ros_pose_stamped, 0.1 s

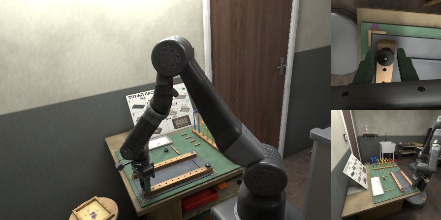R 386 291 54, 0 0 -100, 99 17 0, 33. Base. Camera -362 469 690, 86 -35 -37, -41 -91 -10
pose: {position: {x: 0.3857, y: 0.2910, z: 0.0541}, orientation: {x: -0.646, y: -0.763, z: 0.000, w: 0.003}}
gripper: {position: 0.0332}
base: {forward: 0.0000, left: 0.0000, turn_left: 0.000}

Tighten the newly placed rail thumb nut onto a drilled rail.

pose: {position: {x: 0.3859, y: 0.2910, z: 0.0538}, orientation: {x: -0.446, y: -0.895, z: 0.001, w: 0.002}}
base: {forward: 0.0001, left: 0.0000, turn_left: 0.000}
